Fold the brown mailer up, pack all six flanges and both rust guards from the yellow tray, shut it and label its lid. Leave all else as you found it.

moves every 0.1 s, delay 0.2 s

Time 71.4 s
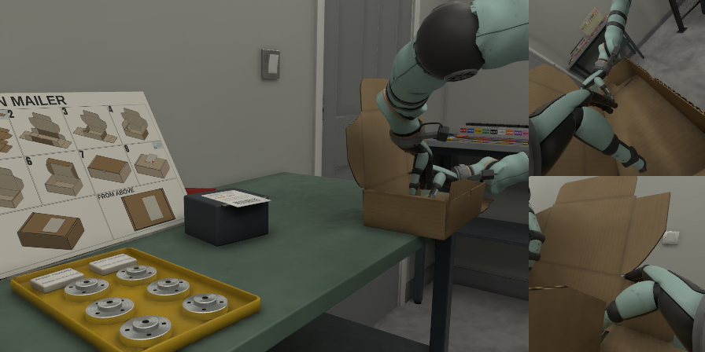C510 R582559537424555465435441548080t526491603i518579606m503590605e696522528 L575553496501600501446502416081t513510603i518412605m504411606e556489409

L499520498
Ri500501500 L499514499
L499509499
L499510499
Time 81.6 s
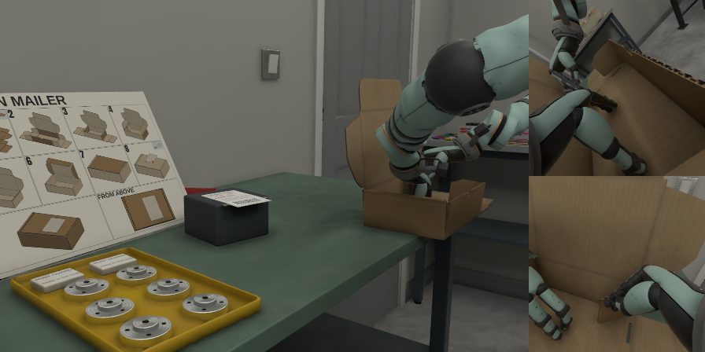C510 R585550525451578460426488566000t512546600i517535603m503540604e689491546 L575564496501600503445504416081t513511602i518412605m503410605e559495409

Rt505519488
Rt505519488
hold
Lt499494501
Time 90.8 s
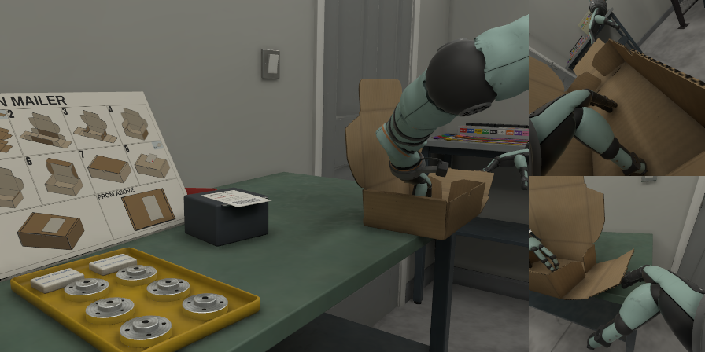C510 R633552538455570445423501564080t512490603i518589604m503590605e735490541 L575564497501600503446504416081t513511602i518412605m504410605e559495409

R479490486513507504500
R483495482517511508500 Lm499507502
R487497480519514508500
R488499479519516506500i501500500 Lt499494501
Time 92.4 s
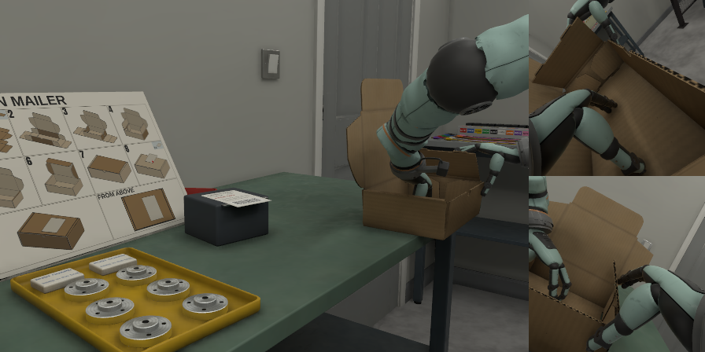C510 R605547518436577504438446557080t512487602i517587604m503590605e720535510 L575564497501600503446503416081t512510602i518412605m502411604e559495410

R492505493505490477500t502506502i501497501e470476531 Lt502495501
R499503495507487479500t502507502i501495501 Lm502505503
R505500498509483481500i500495502
R510499500510480484500t501505501i500495501m501497501
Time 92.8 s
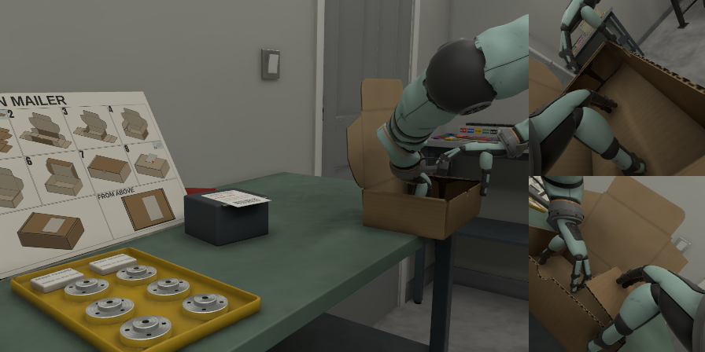C510 R601549515460592498416465542080t512487602i519587604m503591604e709523528 L575564497501600503446503416081t512510602i518412605m502411605e559495410

R511500503508476489500t500501500i499494501
R509501507504475495500t499498500i499494501m501497501
R506500508501479498500t499497500i499493502m500497501
R503500506499484500500i499492502m500497501
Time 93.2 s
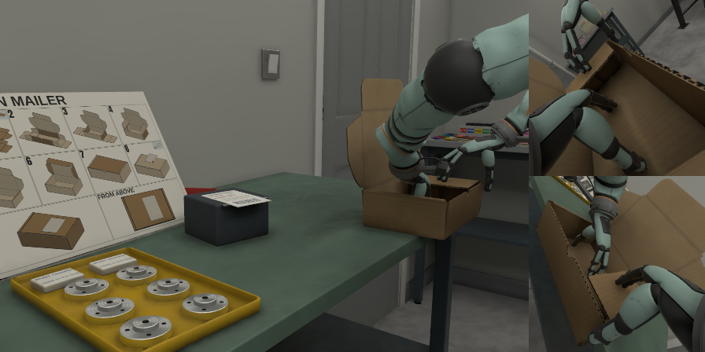C510 R606549516481598504402481506080t514493604i518583605m504591605e706506541 L574564497501600503446503416081t513510602i518412605m504410605e558495409

R501500504499491500500t500499500
Ri500494501m500499500
Rm500501500
Ri500496500m500502499
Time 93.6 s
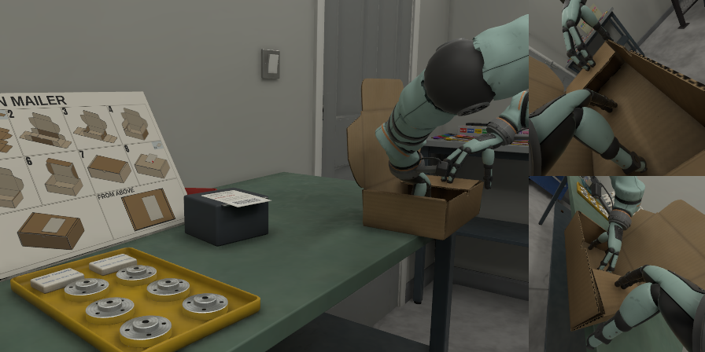C510 R607549518481598500403481487080t513490603i517580606m504588606e707500544 L574564497501600503446503416081t513510602i518412605m504410605e558495409

Ri500497501m500501500
R499500502499496500500t500506501i500495500m500494499
R496500506499489501500t500511501i500491499m500488500 Lm500506501
R492500509499483503500t500513501i500492499m500488500
R490500511498479504500t500513500i500491499m500488500e484476508
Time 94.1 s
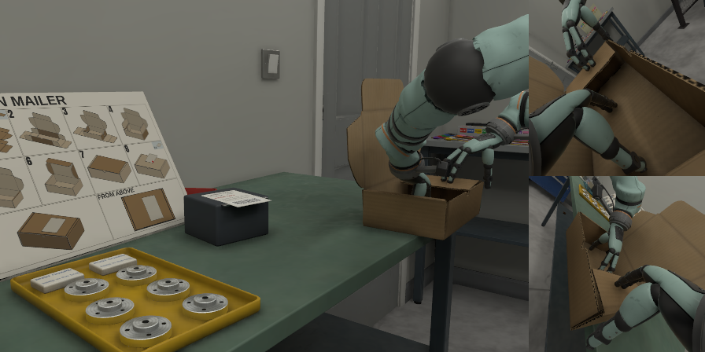C510 R606549518480598499404480482077t513493604i517580606m504586605e706497546 L574564497501600503446503416081t513510602i518412605m503410605e558495409

R487501513498477504500t499512500i500496500m500488500e484497500
R483501512497474505500t499505500i500495500m499489500
R482502508496471505500t500505500i500496500m499495500 Lm501505502
R483504505501474499500t501500500i500499500m499500500
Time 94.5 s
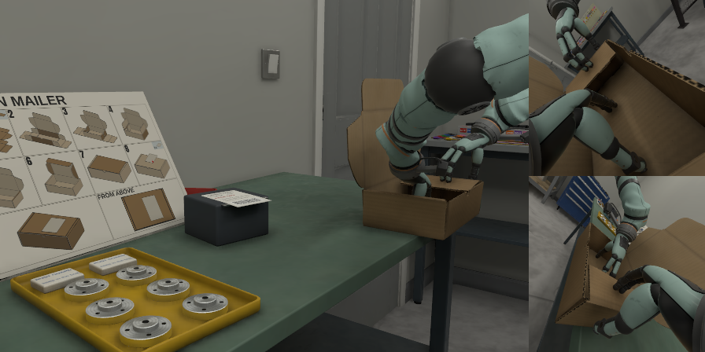C510 R603549522477597491413475457054t513506605i518571605m504574605e701492547 L575564497501600503446503416081t513510602i518412605m503410605e559495410

R486506502508479492500t501510499i500494500m500498500
R491507500511486489500t501521496i500488498m500494499
R495506500511493490500t502527494i499483497m500491499
R498503500507497494500t499497500i500501500m500499500
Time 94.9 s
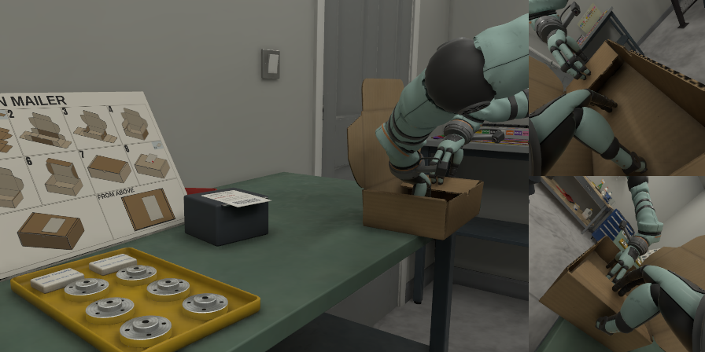C510 R596551524483597485436477427045t513511604i518568605m503570605e686498543 L574564497501600503446503416081t513510602i518412605m504410605e559495410

Ri500505501m500502501 Lm500505503
Rt497492501i500507501
Rt498494501i500505501m500502501
Rt499501501i500499500
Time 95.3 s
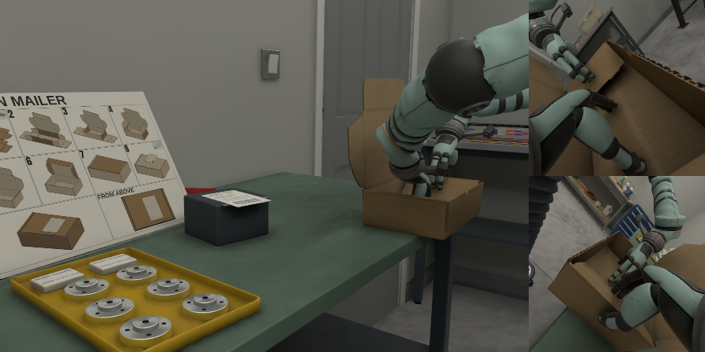C510 R596552525493600494439491421040t513514604i518566605m503566605e680494542 L574564497501600503446503416081t513510602i518412605m503410605e559495409

R500502501504500497500t500506500i500496500
R500505501508500494500
R500506501508501493500t501506500i500499500
R500506501507501494500t501504499i500497499m500498499 Lm501505501
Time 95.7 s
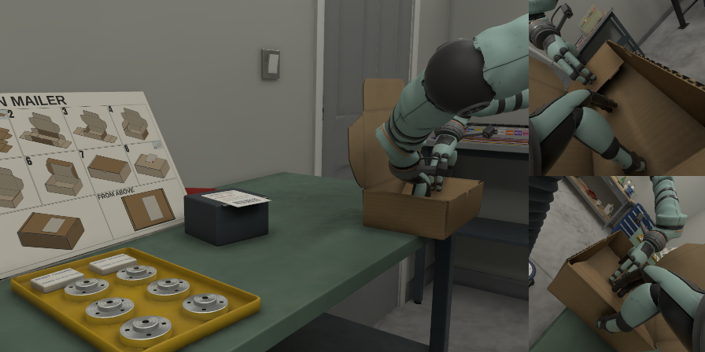C510 R595553525496600498439496421041t512513605i518566606m503567605e678493542 L574564497501600503446503416081t513510602i518412605m503410606e559495409

R501506501506500495500t501506499i500495499m500497499
R501507502504500497500t500506499i500494500m500496500
R502505504499500501500i500496500
R504502506494500504500t500504499i500496500m500498500
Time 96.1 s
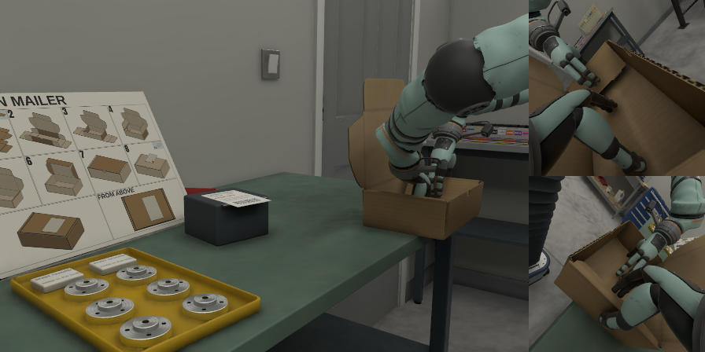C510 R596555525504600508439509421034t513518604i518563605m503565605e676491542 L574564497501600503446503416081t513510602i518412605m504410605e559495410

R503500505495500504500t500504500i500496500m500498500
Rt500504499 Lm500506502
Rt500503500i500495499m500497500
R500499500t500503500i500494499m500497500 L500499500500500500500
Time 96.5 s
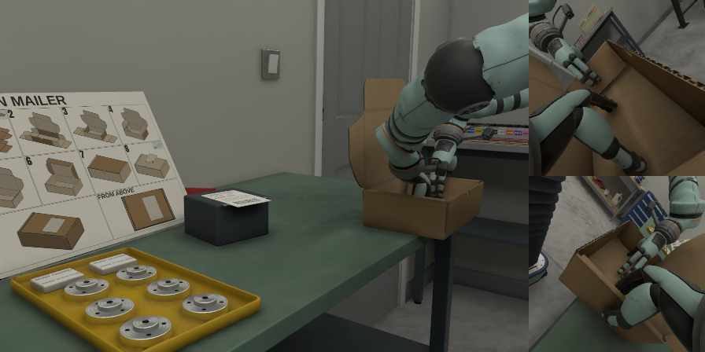C510 R597556527500600503439502421028t513522604i518562605m503563605e678493542 L574564497501600503446503416081t513510602i518412605m504410605e559495410

Rt500503500
Rt500505499i500494499m500497499 Lt500498501
Rt501507498i500494499m500497499 Lt499501501m500501500
Rt501508498i499493499m500496499
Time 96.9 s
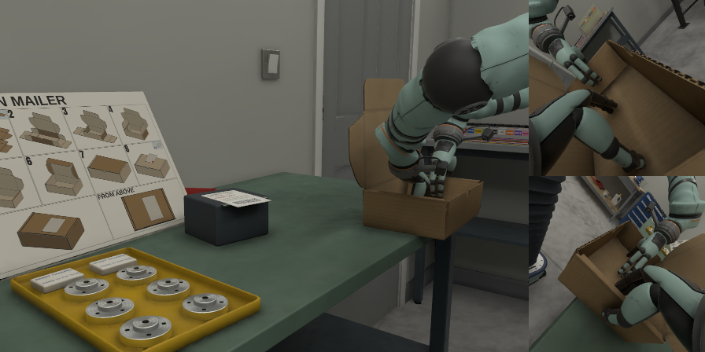C510 R597557527500600503439502421024t513524604i518560605m503561605e679493542 L574564497501600503446504416081t514507603i518412605m504413606e558495409

Rt501508498i499492499 L501501498t499502500m500500499
R501499500499500500500t501509497i499492498m500496499 L500505498499500500500t499502499m500499500
R501500500497500500500t501511497i500492498 L500510497498501500500m500498500
R502499500493500503500t501511497i500491498m500496500 L500510496m500497500
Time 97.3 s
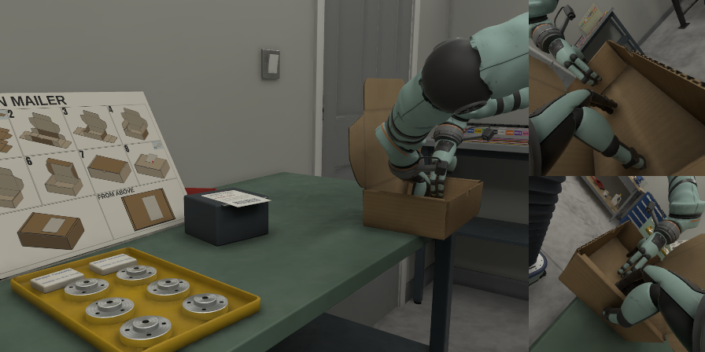C510 R597557527500600503439502421020t513526603i517558605m503559605e679493542 L574564497501600503446503416081t513508604i518412605m504414606e558495410

R502497501490500506500t501512497m500497500 Lt500501499m500497500
R501497501489500508500t502513496i500491498m500496499 Lt500501499m500496500
R500497501489500509500t503514495i500489497m500495498 L500510497t500500499
R501497501490500508500t503516495i500489497 L500510497t500499500m500496501
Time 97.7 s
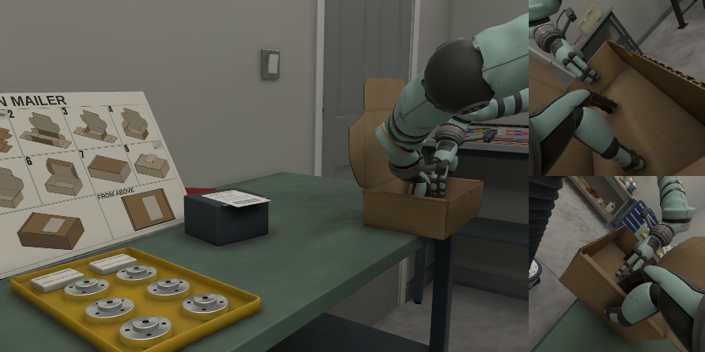C510 R598556527495600493439492421016t512528603i517556605m503557605e681496542 L575564497501600502446502416081t513508603i518412605m503413605e559495410

R501497501491500507500t503517494i499489497m500495499 Lt500498501m500495501
R501497500492500506500t503518493i499488496
R500497500494500505500t503520492i499487495m501494498 Lm500494501
Rt503521492i500486495m501494498
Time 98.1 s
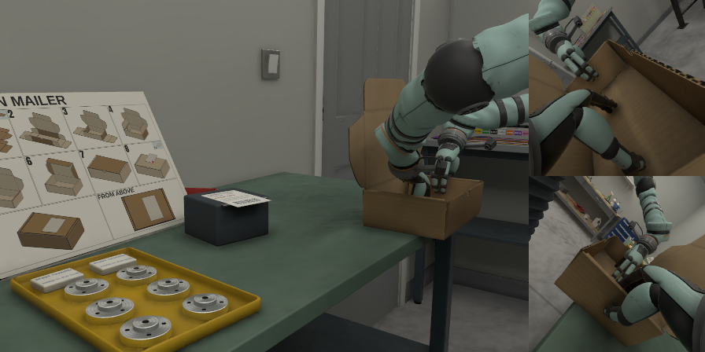C510 R598556527484596478441473424014t512528603i518555605m503556604e684502540 L574564497501600502446503416081t513508602i518412605m503413605e559495410

R500497499499500501500t504522491m501493498 Lt500499500
L501510498498500500500m500493500
Rt504524489i499485494m500493497
L501510498m499493500
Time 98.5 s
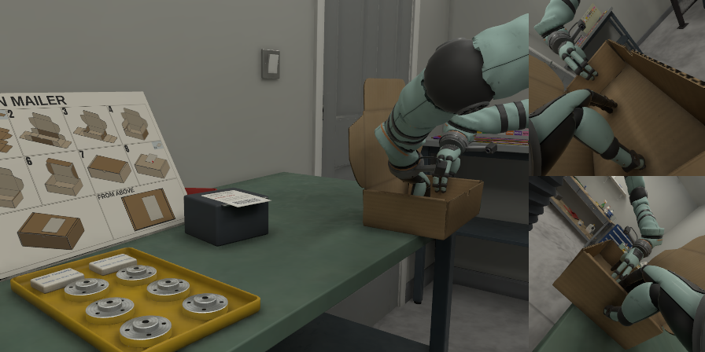C510 R598556527479594473442466426014t512528604i518554605m504555605e685504539 L574564497501600502446503416081t513507603i518412605m504412605e559495410

Rt504526488i499484494m500493497 Lm499492500
R500497499499500501500t504527488i499483494
R500497500497500502500t505528486i499483493m500492496
Lm499492500
Rt505529485i498481492m500491496 Lm499491500
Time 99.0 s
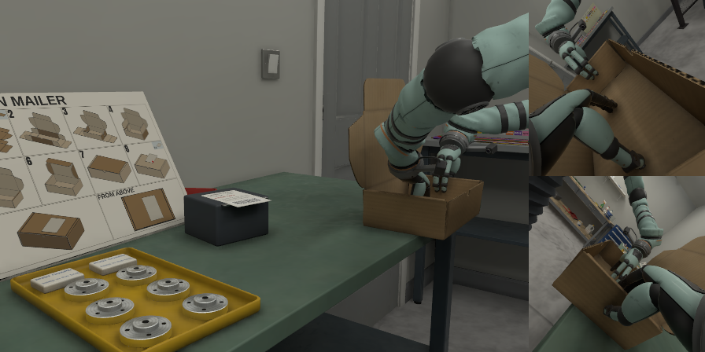C510 R598555527478593472443464426013t512528604i519554605m504555605e685505539 L574564497501600502446503416081t513507603i518412605m504412605e559495410

hold
Lm498491499
Lm498491499
R499496499498500501500
R499496500497500502500 Lm499498500
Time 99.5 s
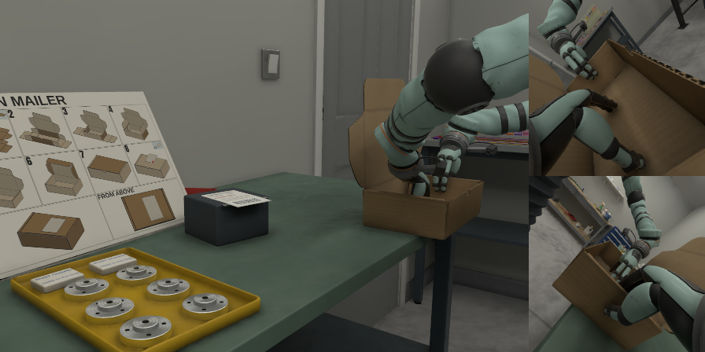C510 R598555527478593471443463427013t512529603i517554605m503555605e685505539 L574564497501600502446502416081t513507603i518412605m503406605e559495410

Lm499499500
R500497499499500501500 Lm500501500
Lm500502501
Lm500503501
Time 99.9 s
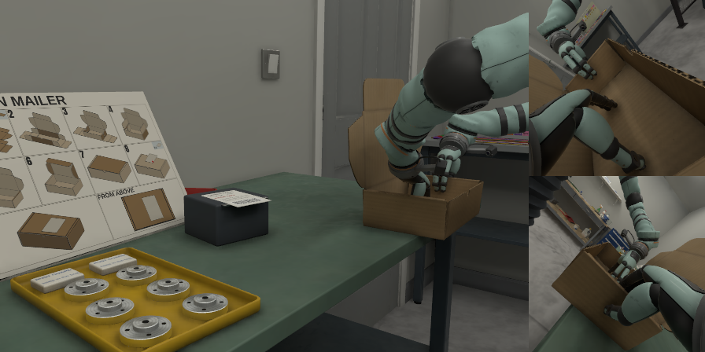C510 R598555528476592469444461427012t512529603i517553605m503554605e685506538 L574564497501600501446501416081t513507603i518412605m503404604e559495410

Lm500504501
R499496499 Li500498499m500505502
R499496499498500501500e499505497 Lm500506502
R499496499497500502500e499507495 Lm500507502
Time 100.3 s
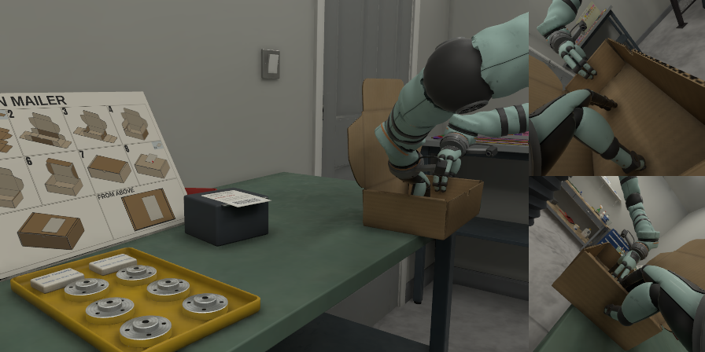C510 R598555528476592469444461427012t512529603i517553605m503554605e685506538 L574564497501600501446501416081t513508603i518412605m503405604e559495410

Li499496498m501508502
R499497499t506529485 Lm501509502
Lm501510503
Li500495498m501511503
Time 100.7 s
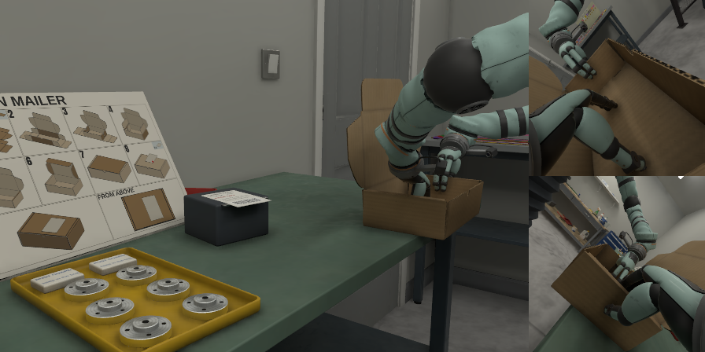C510 R598555528475591467444458428011t512529603i517552605m503553605e685508537 L574564497501600501446502416081t513509602i518413605m503406604e559495410

hold
R499496499499500501500 Li500495498m501512503
R499496499498500502500 Li501498499m501513503
Re500505497 Li501500500m501514503
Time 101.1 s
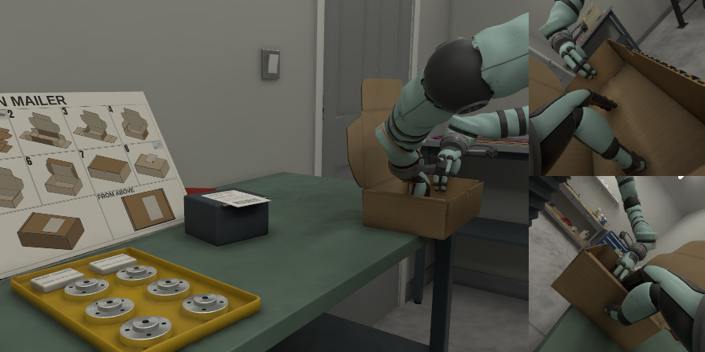C510 R598555528475591466444458428011t513529603i517552605m503553605e685508537 L574564497501600501446502416081t513509602i517411604m503406604e559495410

Lt499497500m501515503
hold
Lm501516503
R499496498501500499500 Lm501517503
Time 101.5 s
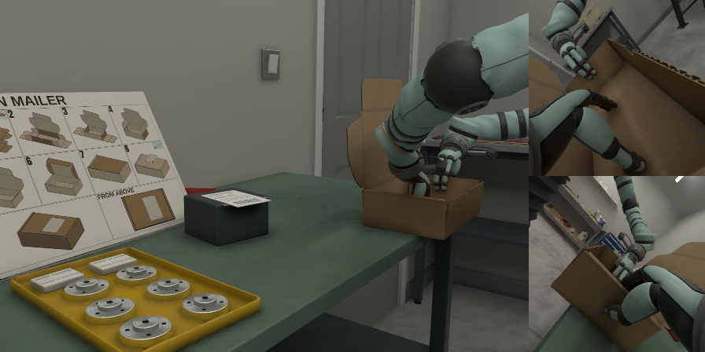C510 R598555528473590465445456429010t513530603i517552605m503553604e685509536 L575564497501600502446502416081t513509602i518412605m503406604e559495410

R498498497509500493500
R496501495519500485500 Lm501518503
R496503494520500484500 Lm501519503
R496505495517500486500i500485494m500495498
